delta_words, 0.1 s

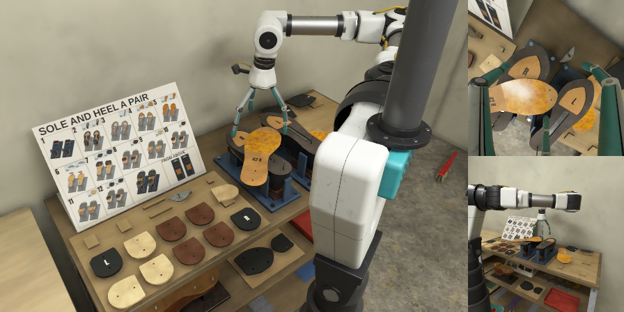R 68 676 1010, -7 100 4, 77 3 64, 170, tips 0 -92 200, 79 46 200, -79 46 199. Base. Camera 823, 0 62 78, 100 0 0

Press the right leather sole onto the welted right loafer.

R left 40 up 2 away 17 tipnear 1 ccw 2 tipright 2 close 7t500504500i496498500m504497500 B500500500
